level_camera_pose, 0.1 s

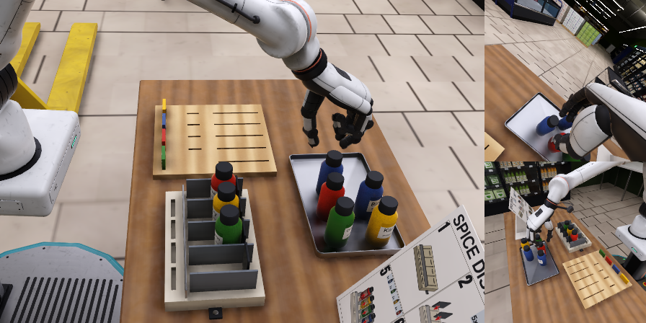R 219 629 824, -1 100 -1, 98 1 22, 41, tips 22 36 176, 33 98 178, 8 97 178, -14 57 94, -31 56 84. Base. Camera 1644, 4 65 76, 100 -6 0
R555657456499600499598501522041t500500500i500500500m500500500r500500500l500500500 B500500500

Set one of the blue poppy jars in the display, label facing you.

R558658458500600500593500537041m500501500
